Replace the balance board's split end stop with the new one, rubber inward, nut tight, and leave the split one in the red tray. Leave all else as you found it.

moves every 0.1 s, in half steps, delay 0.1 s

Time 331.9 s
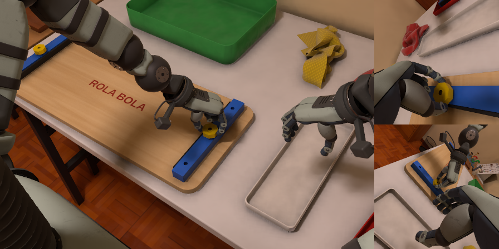C549 R541643357500600500420499560053t512506604i518572605m503572605r490572602e549568279 L499669391502600500401502487014t501479604i523443606m505462558r491465552e433565376

Lt496496500i503503500
Lt495499500i504500500
Li504498500
Lt501503500i499495500
Lt509506501i492492500
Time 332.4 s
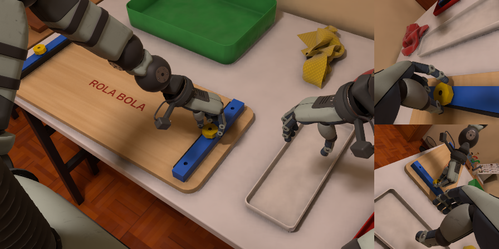C549 R541643357500600500420499560053t512506604i518572605m503572605r490572602e549568279 L499669391502600500401502487011t493477604i529446606m505462558r491465552e433565376

Lt515508501i485492500
L498500498t516507500i485494500
Lt511500499i490501499
Lt506492498i497509498
Lt503485497i500515497
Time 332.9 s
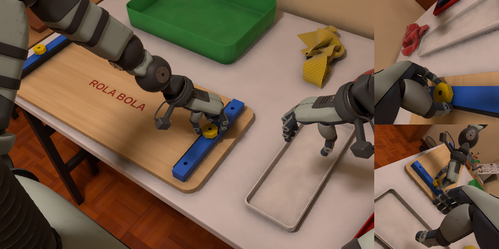C549 R541643357500600500420499560053t512506604i518572605m503572605r490572602e549568279 L499669391502600500401502487022t510484605i513437606m505462558r491465552e433565376

Lt499484497i502515497
hold
Lt498485497i503514497
Lt498484497i504515497
Lt497483497i505515496
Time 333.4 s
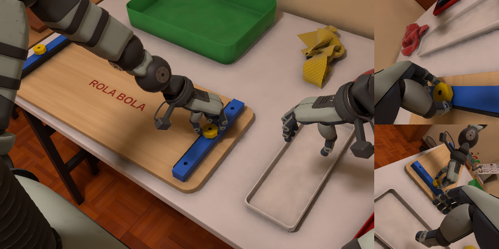C549 R541643357500600500420499560053t512506604i518572605m503572605r490572602e549568279 L499669391502600500401502487018t509482604i513440605m505462558r491465552e433565376

Lt497482497i504516496
Lt498481497i503516496
Lt500481498i502517496
Lt502481498
Lt497495500i504504500
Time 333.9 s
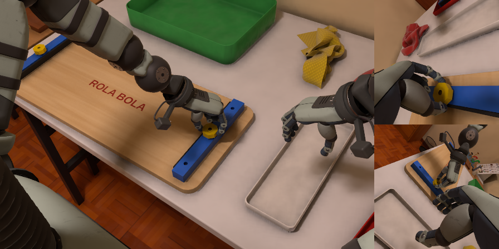C549 R541643357500600500420499560053t512506604i518572605m503572605r490572602e549568279 L499669391502600500401502487013t499478604i524444605m505462558r491465552e433565376

Lt496498500i503500500
Lt496500499i503498500
Lt499501500i501497500
Lt505505500i495493500
Lt513508500i488492500
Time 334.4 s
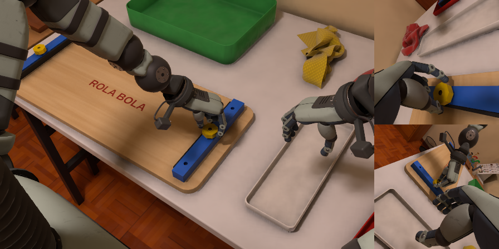C549 R541643357500600500420499560053t512506604i518572605m503572605r490572602e549568279 L499669391502600500401502487011t493477604i529445605m505462558r491465552e433565376

Lt517507500i485493500
Lt514503500i488498500
Lt508495499i494506499
Lt503487498i498513498
Lt502484497i501515497
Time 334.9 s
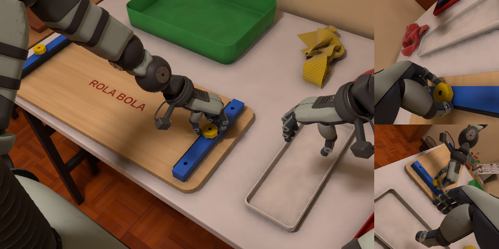C549 R541643357500600500420499560053t512506604i518572605m503572605r490572602e549568279 L499669391502600500401502487021t511484604i513438605m505462558r491465552e433565376

Lt499485497i502515497
Lt498485497
Lt497485497i503515497
Lt497484497i504515496
Lt497483497i505515496
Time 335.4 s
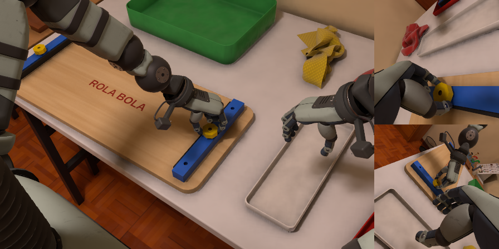C549 R541643357500600500420499560053t512506604i518572605m503572605r490572602e549568279 L499669391502600500401502487018t509482604i514440606m505462558r491465552e433565376

Lt497481497i504516496
Lt498481498i503516496
Lt500480498i501517496
hold
Lt497496500i504502500
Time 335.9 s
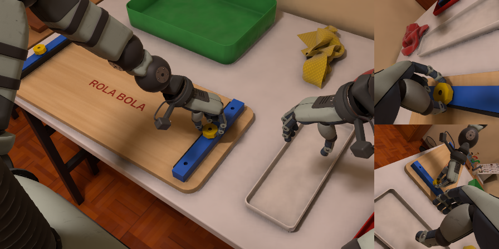C549 R541643357500600500420499560053t512506604i518572605m503572605r490572602e549568279 L499669391502600500401502487012t499478604i525445605m505462558r491465552e433565376

Lt496500499i504498500
Lt497501500i503497500
Lt502504500i498494500
Lt510507500i491492500
Lt516508500i485492500
